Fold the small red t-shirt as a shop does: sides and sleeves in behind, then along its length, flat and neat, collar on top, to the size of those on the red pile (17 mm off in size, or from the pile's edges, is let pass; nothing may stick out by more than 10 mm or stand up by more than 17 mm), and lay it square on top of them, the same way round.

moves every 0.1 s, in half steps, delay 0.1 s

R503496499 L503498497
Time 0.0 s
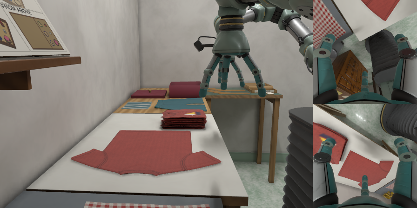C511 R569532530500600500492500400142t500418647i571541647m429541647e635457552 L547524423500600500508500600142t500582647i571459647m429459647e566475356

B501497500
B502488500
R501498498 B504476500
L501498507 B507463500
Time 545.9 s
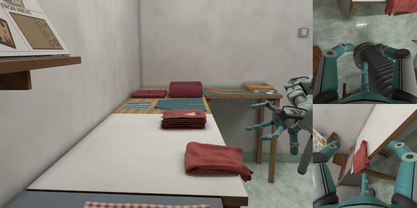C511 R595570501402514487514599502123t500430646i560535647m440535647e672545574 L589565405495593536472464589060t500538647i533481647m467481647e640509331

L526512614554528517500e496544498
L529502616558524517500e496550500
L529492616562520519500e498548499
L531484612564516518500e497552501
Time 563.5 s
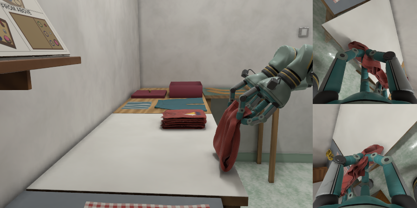C511 R565547476428569507569572494003t500489644i506504642m492507643e634531531 L561547438428570507431428507004t500510644i508496643m491495643e622546379

R498472504496502489500 L499472502500500489500
R497466503495500487500 L499466502499500487500e488466521
R497462503497500483500 L497462501501500483500
R495456502496498481500 L495456502502500481500
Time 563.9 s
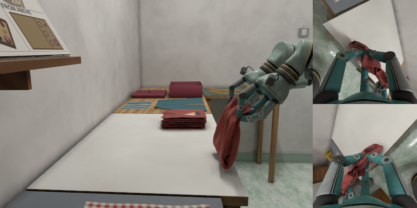C511 R565545476431573506572569492003t500489644i506504642m492507643e634528531 L561545438432573507428431507004t500510644i508496643m491495643e621542380

R493452501494500480500 L492452503501500478500
R490450502493498477500 L490450502502500477500
R490450502493500477500 L490450502502502477500
R487450505494498475500 L488450503502502475500
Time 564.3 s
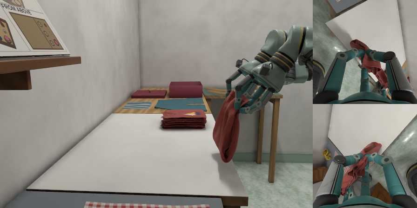C511 R563538476441580504580559490003t500489644i506504642m492507644e632519528 L560538438441581508420441506004t500510644i508496643m491494643e618531383

R487450505493500477500 L488450503502502475500
R485452504493498477500 L486452502502500477500m521513485
R484456506492498479500 L485454504503500477500
R484458506494498480500 L485458504503502479500
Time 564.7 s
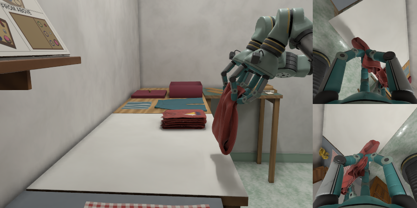C511 R561532477450587501586550489003t500489644i506504642m492507644e631513524 L558532439451587509413451506004t500510644i508496643m491494643e617522386

R487464505493500482500 L485462504504502480500i480511486
R487466505494500484500 L488466503504502482500
R489470504495500487500 L488472503502500486500
R492476503494498489500 L492476503501500487500
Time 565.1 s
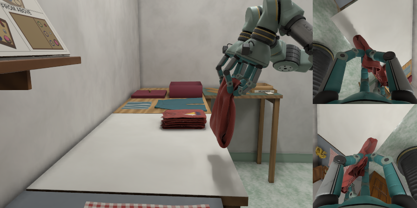C511 R559526478461592497591539488003t500489644i506504642m492507644e631505517 L555526440462592511408462506004t500510644i508496643m492494644e617512393

R495482502497498492500 L497484503
R499490502
hold
hold
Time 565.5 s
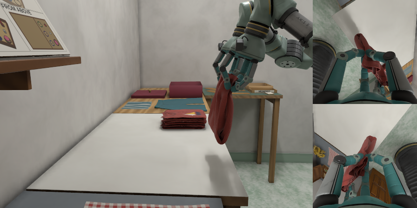C511 R557524478465594495593534488003t500489644i506504642m492507644e630502514 L553524440467594511406466506004t500510644i508496643m492494644e618509396

hold
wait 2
L505496498
R506498501 L508496497
hold
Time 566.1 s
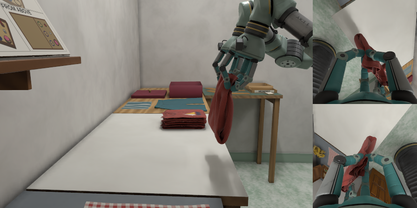C511 R557524478465593495593534488003t500489644i506504642m492507644e630502515 L553524440467594511406466506004t500510644i508496643m492494644e618509396

hold
hold
R504496500
hold
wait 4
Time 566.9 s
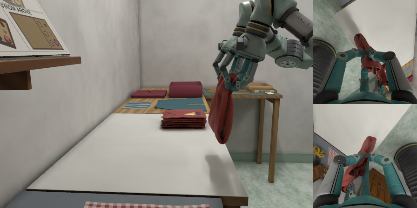C511 R558524478465593495593534488003t500489644i506504642m492507644e631502515 L554524440467594511406466506004t500510644i508496643m492494644e618509396

hold
R507498499
L509496500 B501500500
R510498498 L512496499 B503500500
R512496499 L512496499 B504500500
R512498499 L512498499 B504500500
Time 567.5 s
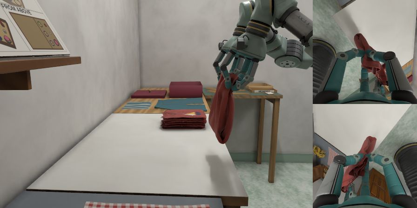C511 R557524478465593495593534488003t500489644i506504642m492507644e630502515 L554524440466593511406466506004t500510644i508496643m492494644e617509395

R515498500 L514498498 B504500500
R520496500 L521496498 B505500500
R521496498 L523496497 B507500500
R521498498 L522498499 B508500500
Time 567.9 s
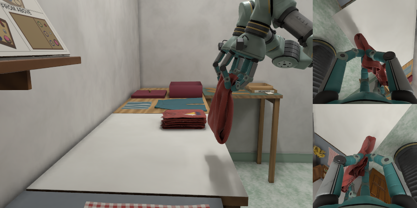C511 R558524478465593495593535488003t500489644i506504642m492507644e628503518 L554524440466593511406465506004t500510644i508496643m492494644e615509393

R521498496 L521498496 B508500500
R525498498 L523498497 B508500500
R529496498 L529494498 B509500500
R531494499 L532494497 B510500500
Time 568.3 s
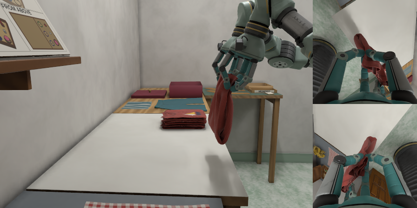C511 R557524478465593495593534488003t500489644i506504642m492507644e625503521 L553524440466593511406466506004t500510644i508496643m492494644e611509391

R529496498 L532496497 B511500500
R530498496 L532498497 B512500500
R533498495 L532498497 B512500500
R537498497 L535498496e501508483 B512500500
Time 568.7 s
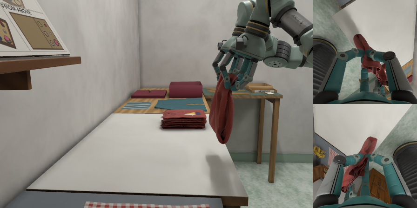C511 R557524478465593495593535488003t500489644i506504642m492507644e622503524 L553524440466593511406465506004t500510644i508496643m492494644e607509387

R538496497 L538496497 B513500500
R541496496 L541496496 B514501500
R538496497 L539498496 B515501500
R539498496 L539498496 B515500500
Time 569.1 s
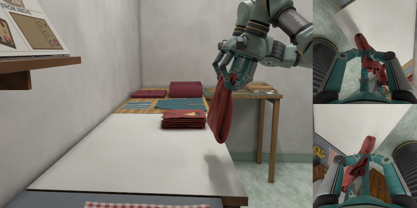C511 R557524478464593495593535488003t500489644i506504642m492507644e618502529 L553524440466593511406465506004t500510644i508496643m492494644e602509384

R542498495 L542498495 B516500500
R545498498e505502518 L545496496 B516500500
R547496497 L547496497 B516500500
R546496494 L546496494 B517500500
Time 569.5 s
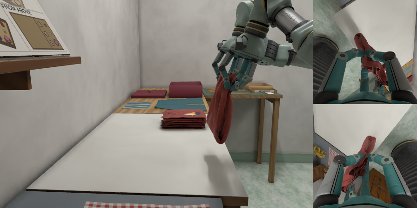C511 R557524478465593495593535488003t500489644i506504642m492507644e614501532 L553524440466593511406465506004t500510644i508496643m492494644e598508381

R547496497 L548496495 B517500500
R547496497 L548498495 B518500500
R548498495 L548498495 B518500500
R550498496 L550496496 B518500500
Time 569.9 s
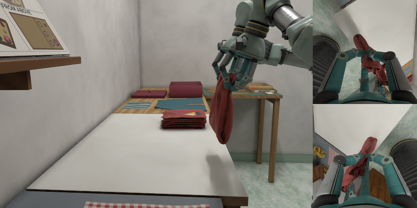C511 R557524478464593495593535488003t500489644i506504642m492507644e608499537 L553524440466593511406465506003t500510644i508496643m492494644e591505376

R550498496 L550498496 B518500500
R553496495 L553498495 B519500500
R552496497 L553496495e505496485 B519500500
R551498494 L551498494e505496485 B519500500
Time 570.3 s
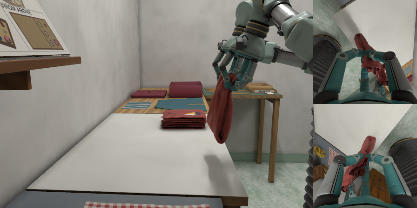C511 R557524478464593495593535488003t500489644i506504642m492507644e602497541 L553524440466593512406465506003t500510644i508496643m492494644e585502373

R553498495 L551498494 B519501500
R553496495 L553496495 B520501500
R553498495 L553498495501500498500 B519500500
R553498495 L553498495 B519500500
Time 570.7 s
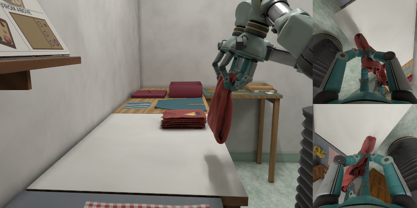C511 R557524478465593495593535488003t500489644i506504642m492507644e598495543 L553524440466593511406465506003t500510644i508496643m492494644e580501372

R554498496 L554498498 B519500500
R554496496 L554496496 B520500500
R551498494e508492508 L551498494 B519500500
R550498496e506492505 L551496494 B519500500
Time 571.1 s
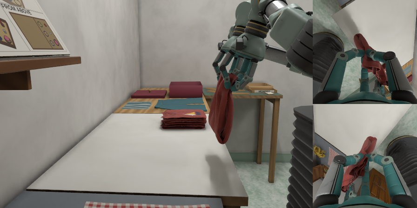C511 R557524478464593495593535488003t500489644i506504642m492507644e592492546 L553524440467594512406466506003t500510644i508496643m492494644e574498370

R553498495 L553498495 B519500500
R553496495 L553496495 B519500500
R550498496 L552498497 B518500500
R550498496 L548498495 B518500500
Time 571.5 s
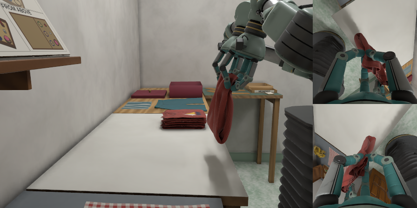C511 R557524478465593495593535488003t500489644i506504642m492507644e586489547 L553524440467594512406466506003t500510644i508496643m492494644e568495369

R550498496 L550496496 B518500500
R548496495 L548496495 B518501500
R546498494 L546498494 B517501500
R545496496 L546498494e504490500 B517500500
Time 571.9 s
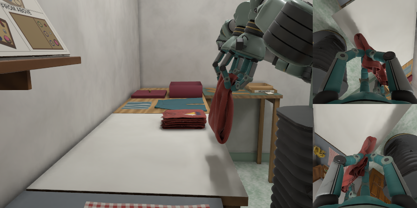C511 R557524478465593495593535488003t500489644i506504642m492507644e580485549 L553524440467594512406466506003t500510644i508496643m492494644e561490368

R545496496 L546498494 B516500500
R545496498 L545496498 B516500500
R543498497 L543496497 B515500500
R542498495 L541498496 B515500500
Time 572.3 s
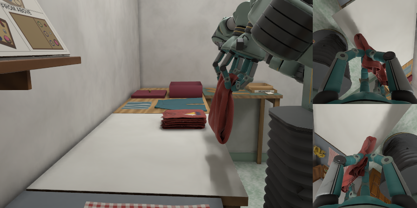C511 R557524478465593495593535488003t500489644i506504642m492507644e576483549 L554524440467594512406466506003t500510644i508496643m492494644e557489368

R541498496 L541498496 B514500500
R539498496 L539498496 B514500500
R538498497 L537498497 B513500500
R537498497e502492496 L536498498 B513500500
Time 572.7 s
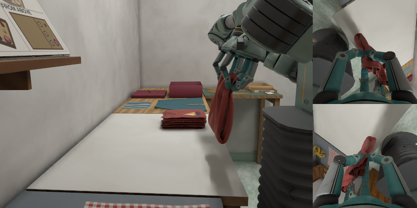C511 R558524478465593495593535488003t500489644i506504642m492507644e572480550 L554524440467594512406466506003t500510644i508496643m492494644e552485369

R534498498e500494496 L534498498 B512500500
R532496497 L532496497 B512500500
R529498498 L530498496 B511500500
R529498498 L529498498 B510500500
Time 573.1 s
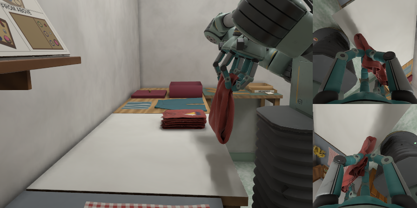C511 R558524478465593495593535488003t500489644i506504642m492507644e568477549 L554524440467594512406466506003t500510644i508496643m492494644e548482370

R528498497 L528498497 B509500500
R526498496 L527496499 B508500500
R523496497 L523496497 B508500500
R521498498 L521498498 B507500500
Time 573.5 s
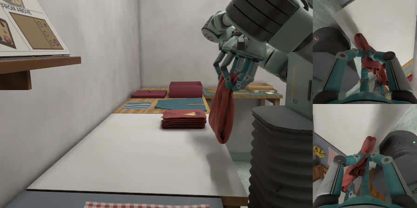C511 R558524478465593495593534488003t500489644i506504642m492507644e565475549 L554524440467594512406466506003t500510644i508496643m492494644e546480371

R518498499 L519498497 B506501500
R518498499 L518498499 B505500500
R516498498 L516496498 B505500500
R514496498 L513498499 B504500500
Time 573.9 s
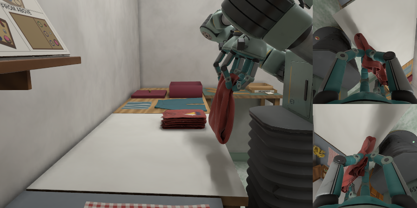C511 R558524478465593495593534488003t500489644i506504642m492507644e563473549 L555524440467594512406466506003t500510644i508496643m492494644e543478371

R511498500 L511498500e496506505 B503500500
hold
R507498499 L507498499
hold
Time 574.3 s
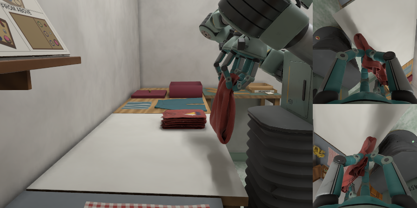C511 R558524478465594495593534488003t500489644i506504642m492507644e563473549 L555524440467594512406466506003t500510644i508496643m492494644e543478372

hold
hold
hold
hold
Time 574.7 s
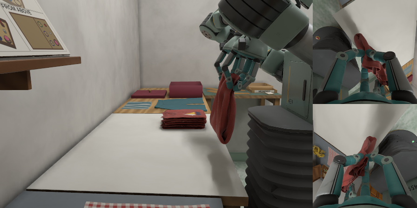C511 R559524478465593495593534488003t500489644i506504642m492507644e563473548 L555524440467594512406466506003t500510644i508496643m492494644e542478372

hold
hold
B500495500
B500487501
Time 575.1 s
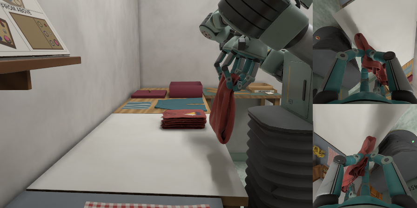C511 R559524478465594495593534488003t500489644i506504642m492507644e563473549 L555524440467594512406466506003t500510644i508496643m492494644e542478373

B501476502
B501467502
B501458502
B501450502
